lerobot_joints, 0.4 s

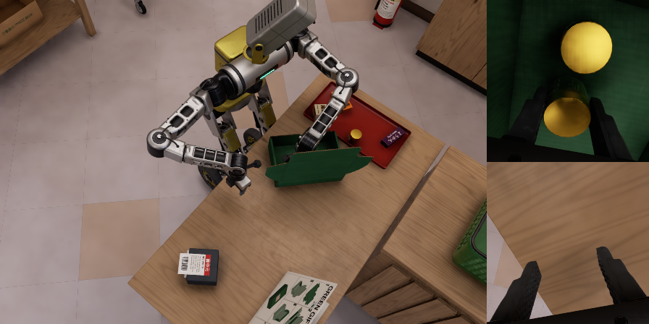R joints 115 81 -121 124 -90 83 -47, 336 -335 872, 0 0 -100, 100 0 0, 60. L joints 96 1 -108 80 -81 74 -45, 427 -61 840, 0 0 -100, -84 54 0, 43. Torso joints 347. Base. Camera 817 -807 2448, -31 32 -90, 65 76 5
{"right_j1.pos": 114.6, "right_j2.pos": 80.8, "right_j3.pos": -120.7, "right_j4.pos": 124.4, "right_j5.pos": -90.3, "right_j6.pos": 82.7, "right_j7.pos": -47.4, "right_grip.pos": 55, "left_j1.pos": 95.9, "left_j2.pos": 0.5, "left_j3.pos": -107.6, "left_j4.pos": 80.1, "left_j5.pos": -80.8, "left_j6.pos": 73.8, "left_j7.pos": -45.2, "left_grip.pos": 39, "t1.pos": 346.7, "forward.pos": 0.0, "left.pos": 0.0, "turn_left.pos": 0.0}

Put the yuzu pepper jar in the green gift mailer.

{"right_j1.pos": 114.6, "right_j2.pos": 80.8, "right_j3.pos": -120.7, "right_j4.pos": 124.4, "right_j5.pos": -90.3, "right_j6.pos": 82.7, "right_j7.pos": -47.4, "right_grip.pos": 55, "left_j1.pos": 95.8, "left_j2.pos": 0.4, "left_j3.pos": -107.6, "left_j4.pos": 80.0, "left_j5.pos": -80.9, "left_j6.pos": 73.8, "left_j7.pos": -45.5, "left_grip.pos": 52, "t1.pos": 346.7, "forward.pos": -0.1, "left.pos": -0.1, "turn_left.pos": 0.0}
